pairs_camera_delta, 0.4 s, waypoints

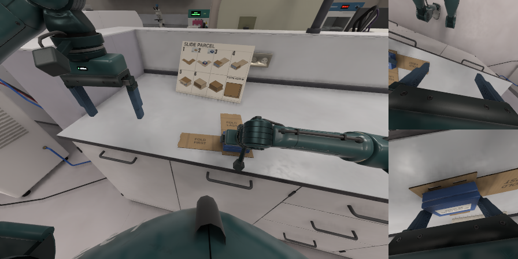R 163 46 509, 8 17 98, -99 -9 9, 97. L -190 -43 313, 0 74 68, -100 -5 6, 110. Base. Camera 1303, 0 -74 -68

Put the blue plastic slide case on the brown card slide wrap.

R: position x=+0 y=+3 z=+3 grip=-6 | L: position x=+0 y=+0 z=+0 | base forward=+0 left=+0 turn_left=+0.0
